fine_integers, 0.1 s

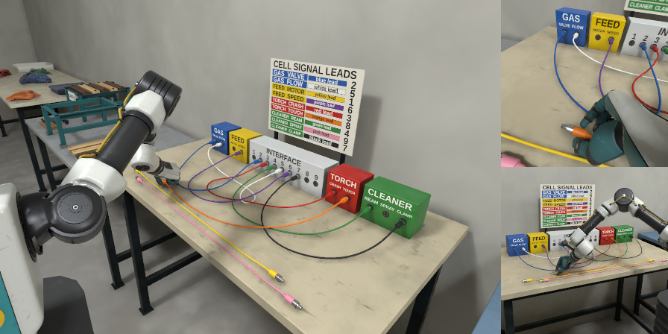R 549 -502 14, 50 4 -87, 8 -100 0, 8, tips 16 30 124, 15 64 125, 7 43 72, -10 40 63, -21 40 58. Base. Camera -554 -179 587, 76 -49 -42, -54 -84 1
54902,-50168,1438,-30147,-1152,-8075,820,1568,3038,12390,1523,6366,12510,672,4349,7226,-984,4015,6268,-2122,3951,5751,0,0,0

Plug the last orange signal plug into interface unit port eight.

54902,-50168,1349,-30153,-1146,-8054,612,1466,3335,12488,1529,5987,12610,572,4349,7479,-984,4014,6609,-2130,3947,5907,1,14,5
